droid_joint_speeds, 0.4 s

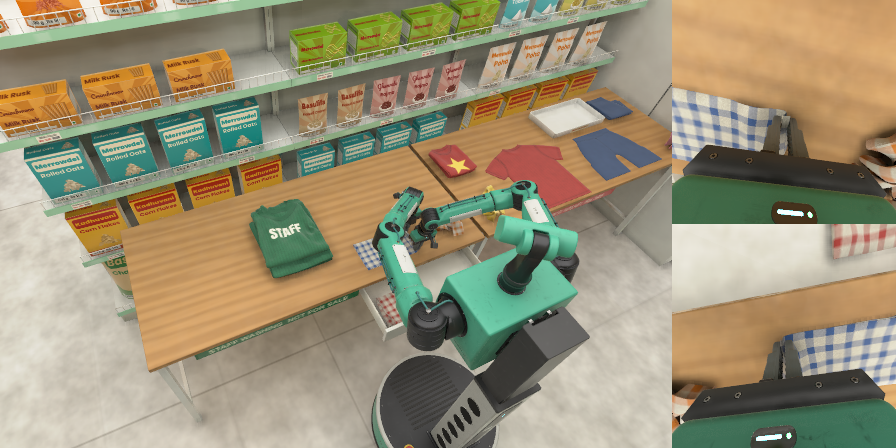R joints 78 32 -105 100 72 -67 73, 552 -112 816, 6 6 -100, -1 100 6, 5. L joints 77 -12 -107 40 94 -76 -127, 663 -114 814, -6 5 -100, 0 -100 -5, 11. Torso joints 671. Base. Camera -293 762 2359, 56 -30 -77, -43 -90 4

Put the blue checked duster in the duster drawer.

[0.00, -0.01, 0.00, -0.01, 0.00, -0.01, 0.00, 0.95, 0.00, 0.01, 0.01, 0.01, 0.00, 0.00, -0.01, 0.95, 0.000, 0.000, 0.000, 0.000]
